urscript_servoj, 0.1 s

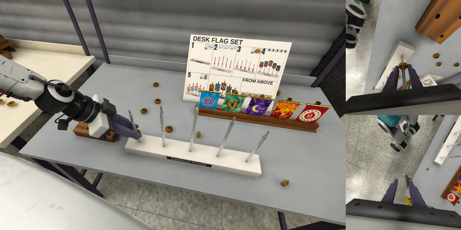R joints 135 81 -99 122 -64 115 -73, 300 -361 338, 0 1 -100, 87 50 0, 38. L joints -27 125 -17 131 -15 -2 105, 389 293 102, 43 -38 -82, 67 75 0, 31. Torso joints 350. Base. Head 25 48. Camera 142 33 557, 61 28 -74, 42 -91 0
servoj([2.3515, 1.4063, -1.7325, 2.1219, -1.1128, 2.0064, -1.2789]) # right
rq_move(179) # right
servoj([-0.4631, 2.1866, -0.2973, 2.2800, -0.2580, -0.0358, 1.8333]) # left
rq_move(193) # left
set_torso([0.350])
set_base([0.000, 0.000, 0.0000])
set_head([0.4359, 0.8357])

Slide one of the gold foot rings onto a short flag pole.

servoj([-0.4880, 2.1765, -0.2845, 2.2714, -0.2612, -0.0438, 1.8264]) # left
rq_move(253) # left
set_base([0.000, 0.000, 0.0003])
set_head([0.4335, 0.8347])
